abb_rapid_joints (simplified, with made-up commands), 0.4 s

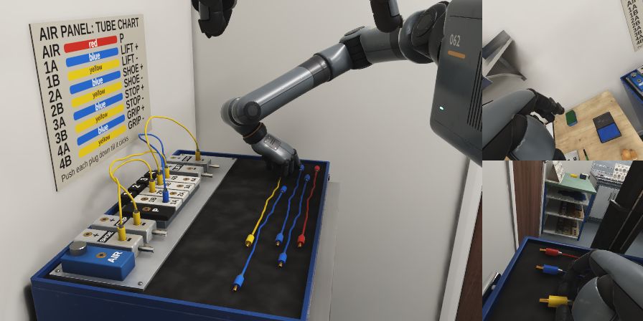R joints 28 79 -51 102 92 -104 -116, 361 -460 0, -11 -39 -91, -89 45 -9, 2, tips 17 32 107, 25 57 109, 6 44 67, -13 41 60. L joints 71 128 -44 114 -63 73 -164, 422 331 441, 0 0 -100, -100 0 0, 96, tips 17 13 122, 29 -106 123, 6 -107 125, -18 -107 121. Torso joints 796. Base. Camera 460 652 453, 1 -94 -35, -100 -1 0
T_ROB_R: MoveAbsJ [27.8,78.7,-51.0,102.0,92.3,-103.5,-116.0], v10, fine, tool0;
T_ROB_R: g_MoveTo 1.5;
T_ROB_R: Set_thumb [17.3,32.5,107.1];
T_ROB_R: Set_index [24.8,56.9,109.0];
T_ROB_R: Set_middle [5.6,44.2,67.5];
T_ROB_R: Set_ring [-13.3,41.2,60.1];
T_ROB_L: MoveAbsJ [71.1,128.0,-44.3,113.8,-63.3,72.7,-164.4], v10, fine, tool0;
T_ROB_L: g_MoveTo 96.0;
T_ROB_L: Set_thumb [16.9,12.6,122.0];
T_ROB_L: Set_index [29.1,-106.0,123.5];
T_ROB_L: Set_middle [5.6,-106.9,124.6];
T_ROB_L: Set_ring [-18.0,-107.0,121.0];
Set_torso [796.2];
Set_base [0.0,0.0,0.0];

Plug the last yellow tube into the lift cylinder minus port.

T_ROB_R: MoveAbsJ [28.3,81.1,-49.4,104.2,94.5,-105.0,-115.4], v60, fine, tool0;
T_ROB_R: g_MoveTo 0.0;
T_ROB_R: Set_thumb [17.6,33.9,106.6];
T_ROB_R: Set_index [24.8,54.8,108.2];
T_ROB_R: Set_middle [5.6,44.1,67.3];
T_ROB_R: Set_ring [-13.3,41.8,60.3];
